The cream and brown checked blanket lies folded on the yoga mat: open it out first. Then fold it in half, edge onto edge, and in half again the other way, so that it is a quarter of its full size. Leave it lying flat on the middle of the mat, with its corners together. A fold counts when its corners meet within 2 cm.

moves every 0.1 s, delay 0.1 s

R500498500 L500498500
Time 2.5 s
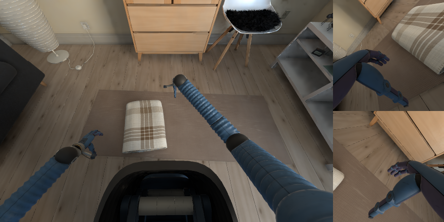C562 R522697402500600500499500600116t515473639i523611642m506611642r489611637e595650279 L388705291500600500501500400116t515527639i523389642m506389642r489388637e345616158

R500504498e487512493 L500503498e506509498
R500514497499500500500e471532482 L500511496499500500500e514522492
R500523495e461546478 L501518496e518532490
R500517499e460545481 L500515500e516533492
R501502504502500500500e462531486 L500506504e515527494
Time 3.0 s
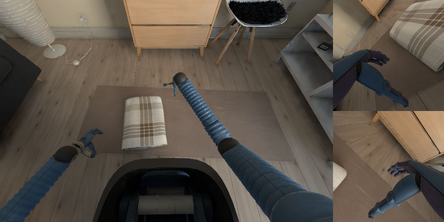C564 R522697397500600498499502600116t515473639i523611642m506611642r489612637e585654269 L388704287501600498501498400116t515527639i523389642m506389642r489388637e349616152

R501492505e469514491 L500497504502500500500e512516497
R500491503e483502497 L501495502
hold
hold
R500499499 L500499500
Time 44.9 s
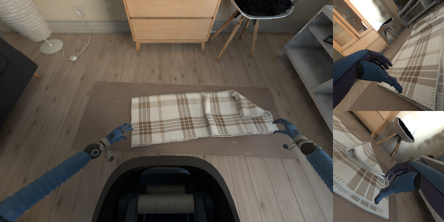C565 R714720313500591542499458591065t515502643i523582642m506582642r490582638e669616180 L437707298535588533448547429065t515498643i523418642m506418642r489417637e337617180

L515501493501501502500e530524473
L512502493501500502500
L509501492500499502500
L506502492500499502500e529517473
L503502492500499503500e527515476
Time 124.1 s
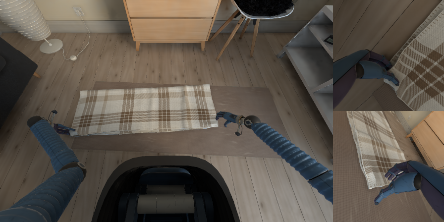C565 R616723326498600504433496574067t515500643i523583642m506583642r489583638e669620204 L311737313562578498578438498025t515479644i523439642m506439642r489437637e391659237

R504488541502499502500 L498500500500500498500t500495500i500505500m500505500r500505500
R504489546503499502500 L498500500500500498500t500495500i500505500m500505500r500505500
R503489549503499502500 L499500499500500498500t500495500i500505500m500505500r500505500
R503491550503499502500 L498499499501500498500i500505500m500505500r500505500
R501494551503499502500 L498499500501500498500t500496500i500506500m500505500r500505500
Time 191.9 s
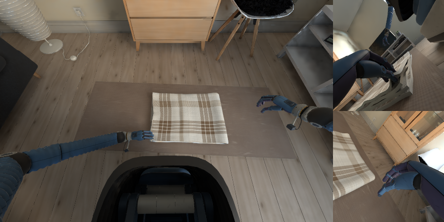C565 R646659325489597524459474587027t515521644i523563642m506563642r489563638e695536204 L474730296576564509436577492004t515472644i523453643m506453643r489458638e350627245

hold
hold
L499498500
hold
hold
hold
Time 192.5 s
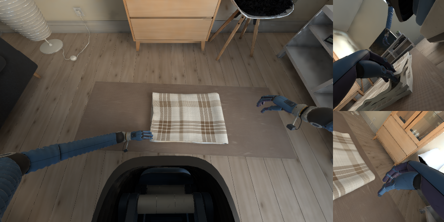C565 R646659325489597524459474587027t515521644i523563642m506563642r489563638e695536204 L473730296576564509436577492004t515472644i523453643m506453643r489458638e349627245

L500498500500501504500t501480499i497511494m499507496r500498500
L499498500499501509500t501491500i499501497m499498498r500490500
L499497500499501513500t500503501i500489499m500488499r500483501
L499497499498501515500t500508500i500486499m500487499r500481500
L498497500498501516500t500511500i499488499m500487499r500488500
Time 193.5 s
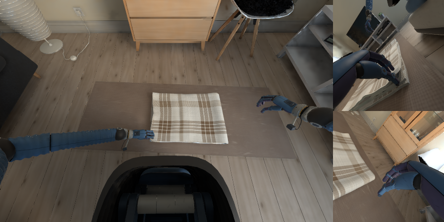C565 R646659325489597524459474587027t515521644i523563642m506563642r489563638e695536204 L470731296544590504411544491028t515480645i523437642m506437642r489437638e344613257

L496506497499500511500i500501500
R499498499 L491503497499500507500
L487501497
L486499498
L487496498
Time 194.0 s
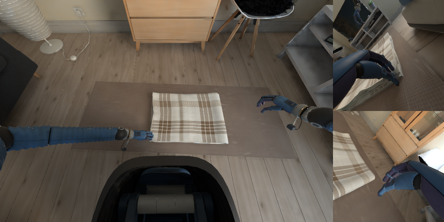C565 R647659325489597524459474587027t515521644i523563642m506563642r489563638e695536204 L466735294531595503405531491027t515480645i523438642m506437642r489437638e345606267

L488490500501500498500
L487481501501500497500
L486473503500500495500
L486468505500500494500
L487468504501500494500
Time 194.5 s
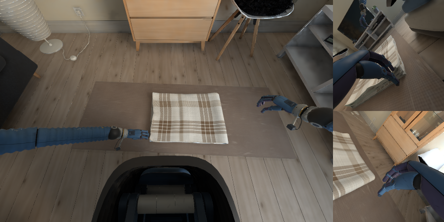C565 R647659325489597524459474587027t515521644i523563642m506563642r489563638e695536204 L459726295536593503407536491027t515480645i523438642m506437642r489437638e338601262

L488472504501500495500
L490477502500500496500
L494486502
hold
hold
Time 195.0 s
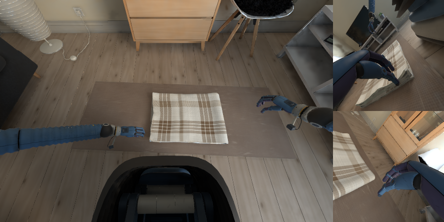C565 R647659325489597524459474587027t515521644i523563642m506563642r489563638e695536204 L454714297542591504410542491027t515480645i523438642m506437642r489437638e332593256

hold
L491493501500499500500t500502500i500498500m500498500r500498500
L480486504500498500500t500506500i500494500m500495500r500494500
L469479506500496501500t500509499i500491500m500491500r500491500
L462474508500495502500t500511499i500489500m500490500r500489500
L455469508499494502500t500511499i500489500m500489500r500489500
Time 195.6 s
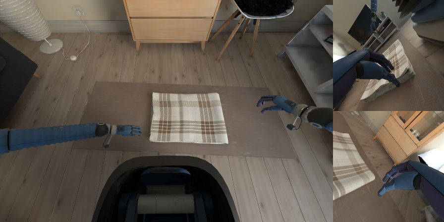C565 R647659325489597524459474587027t515521644i523563642m506563642r489563638e695536204 L447709298541591505410541488038t515485644i523432642m506432642r489431638e327587252

L452467509499494502500t500511499i500490500m500490500r500490500
L450467510500494502500
L450466510500493502500
L450466510499493502500
L452467510499494502500
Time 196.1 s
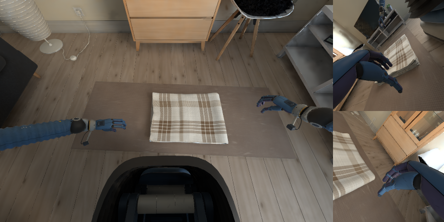C565 R647659325489597524459474587027t515521644i523563642m506563642r489563638e695536204 L421692304536593509410537477064t515498643i523419642m506419642r489418638e317567237

L457470509500495501500
L463475507500495501500
L472481505499496501500
L482487503499498501500
L491493502500499501500
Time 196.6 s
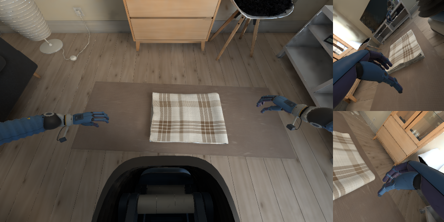C565 R647659325489597524459474587027t515521644i523563642m506563642r489563638e695536205 L399678308533594511412535468065t515498643i523419642m506419642r489418638e312555222

L497497501
hold
hold
hold
hold
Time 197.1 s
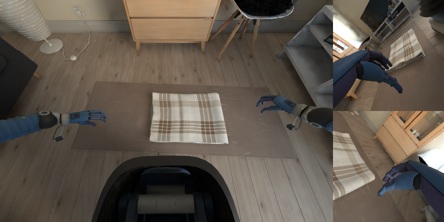C565 R647659325489597524459474587027t515521644i523563642m506563642r489563638e695536204 L397677309532594512412534467065t515498643i523419642m506419642r489418638e312554220

hold
hold
hold
hold
hold
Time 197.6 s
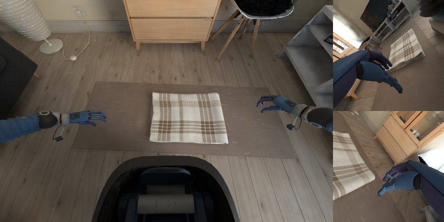C565 R647659325489597524459474587027t515521644i523563642m506563642r489563638e695536204 L397677309532594512412534467065t515498643i523419642m506419642r489418638e312554221

done
